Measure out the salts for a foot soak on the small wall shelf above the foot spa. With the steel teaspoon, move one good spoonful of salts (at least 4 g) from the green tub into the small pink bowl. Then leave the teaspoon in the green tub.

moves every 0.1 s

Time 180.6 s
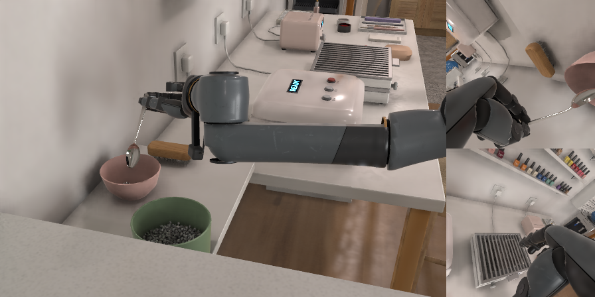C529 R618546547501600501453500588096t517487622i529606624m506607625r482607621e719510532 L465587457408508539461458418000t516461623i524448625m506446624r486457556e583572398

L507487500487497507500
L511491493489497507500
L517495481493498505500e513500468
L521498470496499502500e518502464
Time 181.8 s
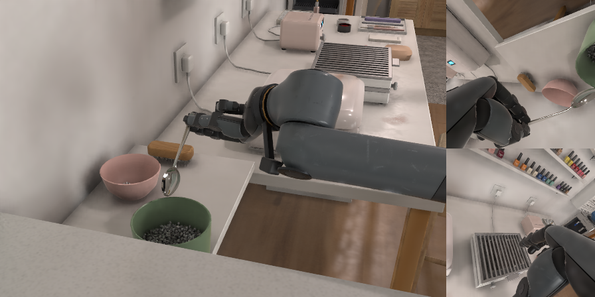C529 R619546547501600501453500588096t517487622i529606624m506607625r482607621e719510532 L488583424405505531473438426000t516461623i524448625m506446624r486457556e606570359

L504516480499495501500
L495525488499494500500
L492527492499496500500
L494526493499497500500
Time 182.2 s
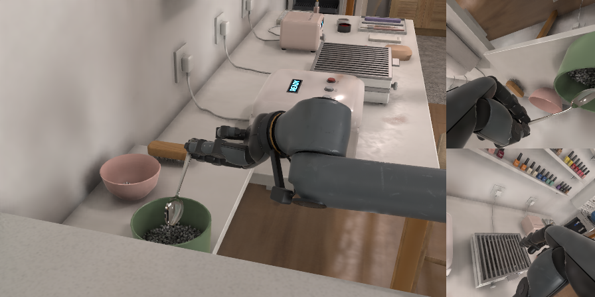C529 R618546547501600501453500588096t517487622i529606624m506607625r482607621e719510532 L488592417403505524478437426000t516461623i524448625m506446624r486457556e609574358

L497522494
L499518495
L500514496
L499511497
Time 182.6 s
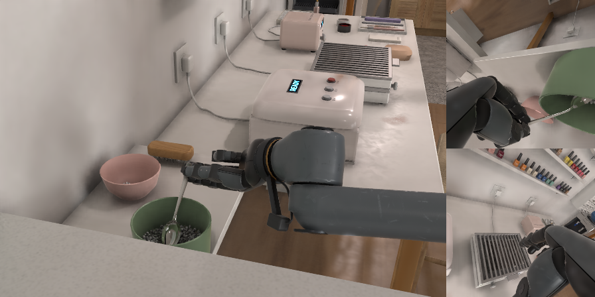C529 R619546547500600501453500588096t517487622i529606624m506607625r482607621e719510532 L486601415403505523480437425000t516461623i524448625m506446624r486457556e610579361

L500506499
hold
hold
hold
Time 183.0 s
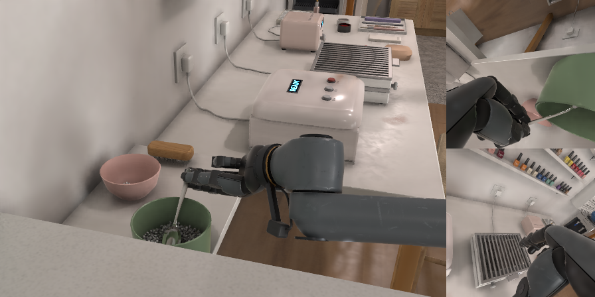C529 R618546547501600501453500588096t517487622i529606624m506607625r482607621e719510532 L486602415403505523480437425000t516461623i524448624m506446624r486457556e610580362

L500500500
hold
hold
hold
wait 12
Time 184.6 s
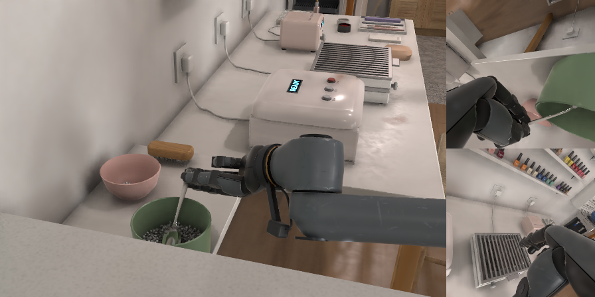C529 R618546547501600501453500588096t517487622i529606624m506607625r482607621e719510532 L486602415403505523480437425000t516461623i524448624m506446624r486457556e610580362

Lt502492497i499507497m500503499
Lt499500500i500501500m500501500
Lt500501500i500499500m500499500
Lt500501500i500498500m500498500
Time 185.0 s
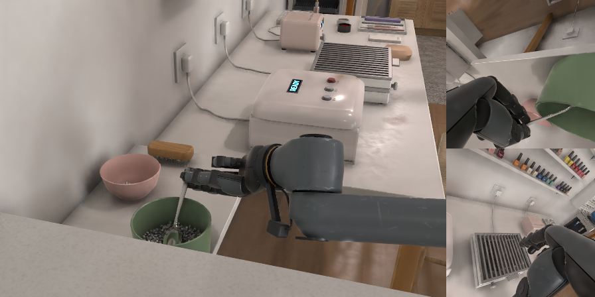C529 R618546547501600501453500588096t517487622i529606624m506607625r482607621e719510532 L486602415403505523480437425000t516463624i524447625m506446624r486457556e610580362

Lt500501500i500498500m500497500
Lt500502500i500497500m500497500
Lt501508500i501490500m500492500r500502504
Lt501513500i501486500m500487500r500503506
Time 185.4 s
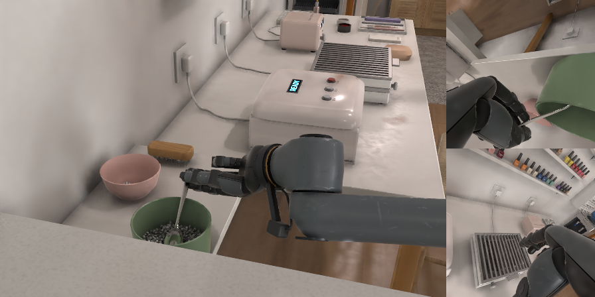C529 R618546547501600501453500588096t517487622i529606624m506607625r482607621e719510532 L486602415403505523480437425011t517467624i525440625m506440624r487458558e610580362

Li501486500m500488500r500502507
Li501492500r500501506
Lt500503500r500500504
Lr500500503
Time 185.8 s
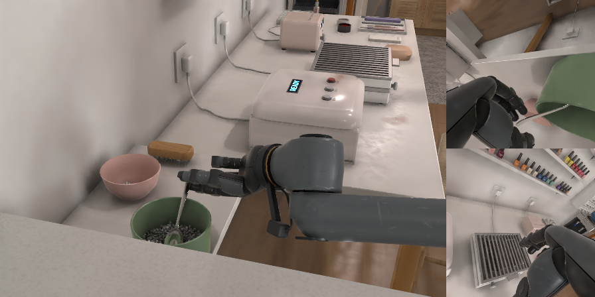C529 R618546547501600501453500588096t517487622i529606624m506607625r482607621e719510532 L486602415403505523480437425030t517476624i526430625m506430624r487460566e610580362

hold
hold
L504499499e504504500
L510499497e510503495
L517495497499500501500
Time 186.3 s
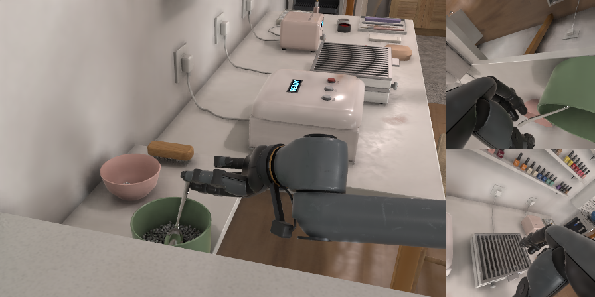C529 R618546547501600501453500588096t517487622i529606624m506607625r482607621e719510532 L488602414403505523479437425031t517477624i526430625m506430624r487460566e612580361

L523488499498500501500
L521478502494501502500t500505500i500495500m500495500
L515469505488502505500t500511500i501490500m500489500
L509466506485502506500t500515500i501485500m500485500
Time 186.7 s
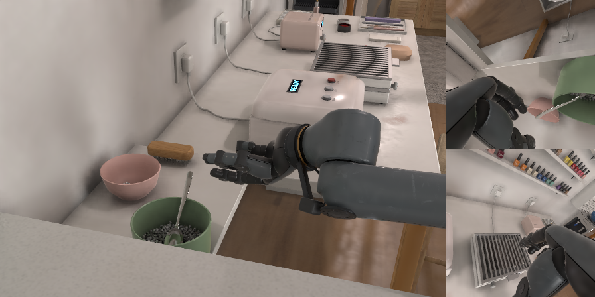C529 R619546547501600501453500588096t517487622i529606624m506607625r482607621e719510532 L497593415403503523482429432039t517481624i526425625m506425624r487460566e617571351

L506466506484502506500t500518500i502483500m500483500e493458486
L504466506484503505500t500518500i502482500m500482500e493470493
L502466506484503505500t500517499i502482499m500482500e493485499
L500466505484502506500t500516498i501485498m500484500e492494503
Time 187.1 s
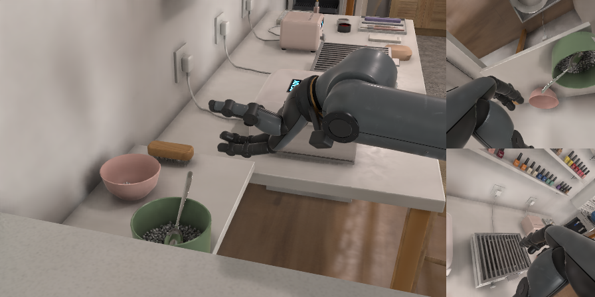C529 R619546547501600501453500588096t517487622i529606624m506607625r482607621e719510532 L499578418404500527487413453083t517503624i528403625m506403625r487460566e614557348

L499467505484502506500e491499505
L498471504486502505500e491501506
L499479503491501503500e494501504
L499488501495500502500e496498502
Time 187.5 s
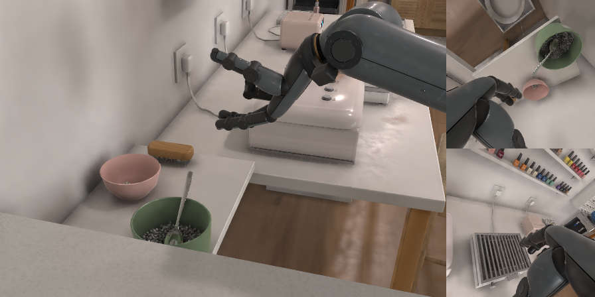C529 R618546547500600501453500588096t517487622i529606624m506607625r482607621e719510532 L499566420405498530493404471096t517513622i529394623m506393625r487460566e611557350

Le498499501
L500499500
L500500500500500500500
hold
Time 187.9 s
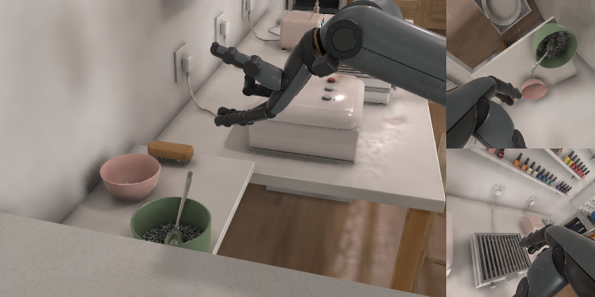C529 R618546547501600501453500588096t517487622i529606624m506607625r482607621e719510532 L499565420405498530494404473096t517513622i529394623m506393625r487460566e610557350

hold
hold
hold
hold
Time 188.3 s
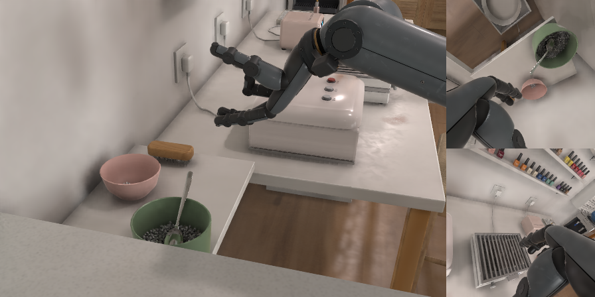C529 R618546547501600501453500588096t517487622i529606624m506607625r482607621e719510532 L499565420405498530494404473096t517513622i529394623m506393625r487460566e610557350

hold
hold
hold
hold
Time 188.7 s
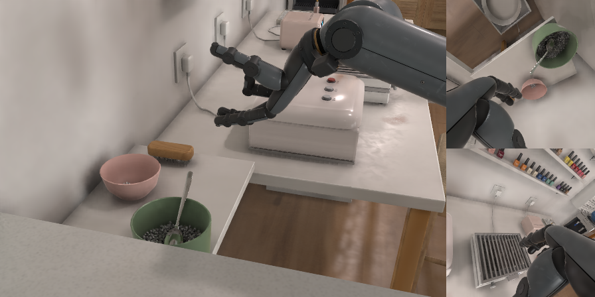C529 R618546547501600501453500588096t517487622i529606624m506607625r482607621e719510532 L499565420405498530494404473096t517513622i529394623m506393625r487460566e610557350

hold
hold
hold
hold
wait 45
done
